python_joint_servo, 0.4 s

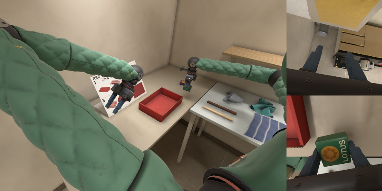R joints 83 59 -86 99 85 -89 4, 797 -402 112, 0 -1 -100, 58 -81 1, 57. L joints 124 34 -130 117 -70 111 1, 611 259 250, -29 71 -64, -93 -37 1, 50. Torso joints 622. Base. Camera 79 349 701, 73 -36 -58, -42 -91 3
right.servo_j([1.453, 1.033, -1.494, 1.726, 1.492, -1.550, 0.070])
right.gripper.move(0.057)
left.servo_j([2.170, 0.586, -2.264, 2.050, -1.228, 1.944, 0.018])
left.gripper.move(0.050)
torso.move(0.622)
base.move(0.000, 0.000, 0.000)

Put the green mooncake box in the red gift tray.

right.servo_j([1.447, 0.974, -1.499, 1.842, 1.482, -1.558, 0.300])
right.gripper.move(0.054)
left.servo_j([2.167, 0.585, -2.265, 2.050, -1.229, 1.942, 0.020])
torso.move(0.624)
